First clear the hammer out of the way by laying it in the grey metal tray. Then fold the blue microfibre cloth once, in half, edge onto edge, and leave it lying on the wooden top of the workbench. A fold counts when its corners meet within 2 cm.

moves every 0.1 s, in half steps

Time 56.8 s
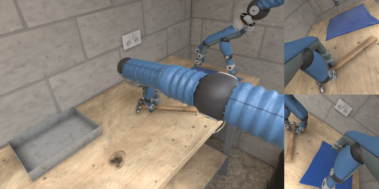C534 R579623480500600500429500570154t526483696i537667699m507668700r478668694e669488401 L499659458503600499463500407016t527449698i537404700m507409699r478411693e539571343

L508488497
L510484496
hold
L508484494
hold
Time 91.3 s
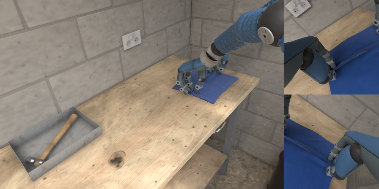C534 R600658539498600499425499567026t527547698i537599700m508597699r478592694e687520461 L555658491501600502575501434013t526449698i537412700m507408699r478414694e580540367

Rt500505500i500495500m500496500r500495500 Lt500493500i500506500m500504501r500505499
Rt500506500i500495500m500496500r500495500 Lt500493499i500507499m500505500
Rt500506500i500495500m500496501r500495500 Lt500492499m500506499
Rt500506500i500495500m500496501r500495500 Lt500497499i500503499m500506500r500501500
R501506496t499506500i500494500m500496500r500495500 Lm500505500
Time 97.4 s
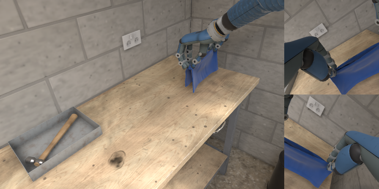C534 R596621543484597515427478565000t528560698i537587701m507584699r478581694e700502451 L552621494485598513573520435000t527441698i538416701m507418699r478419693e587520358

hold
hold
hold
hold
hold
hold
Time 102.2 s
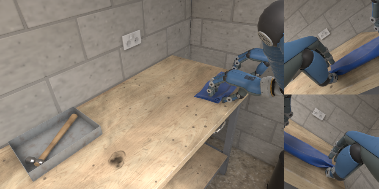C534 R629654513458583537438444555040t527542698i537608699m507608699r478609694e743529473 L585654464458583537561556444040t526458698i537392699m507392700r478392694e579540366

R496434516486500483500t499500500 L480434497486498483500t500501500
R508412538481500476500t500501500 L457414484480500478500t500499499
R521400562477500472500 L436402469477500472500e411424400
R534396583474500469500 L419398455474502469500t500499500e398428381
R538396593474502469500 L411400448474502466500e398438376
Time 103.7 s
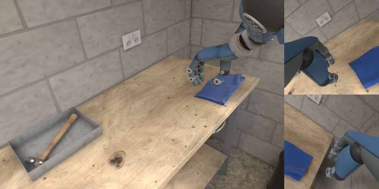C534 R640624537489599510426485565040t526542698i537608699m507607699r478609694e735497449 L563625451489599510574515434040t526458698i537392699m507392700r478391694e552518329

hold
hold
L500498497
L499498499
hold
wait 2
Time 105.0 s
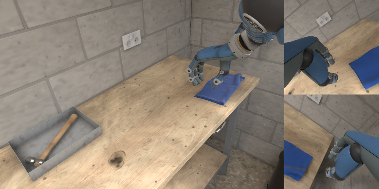C534 R640625537489599510426485565040t526542698i537608699m507607699r478609694e735497449 L563625451489599510574515434040t526458698i537392699m507392700r478391694e552518329

done
